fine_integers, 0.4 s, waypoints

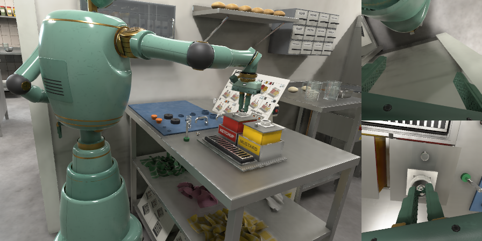R 293 -640 1001, 0 0 -100, 18 98 0, 14. L 70 262 711, 1 2 -100, -53 85 1, 110. Base. Camera -723 -926 1271, 82 48 -32, 52 -85 5
29330,-64031,100101,2846,31256,47,1402,6989,26240,71070,-8562,30083,206,11000,0,0,0

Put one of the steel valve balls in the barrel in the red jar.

29332,-64033,100087,2853,31255,44,2902,6995,26255,71063,-8560,30081,204,11000,14,7,-2
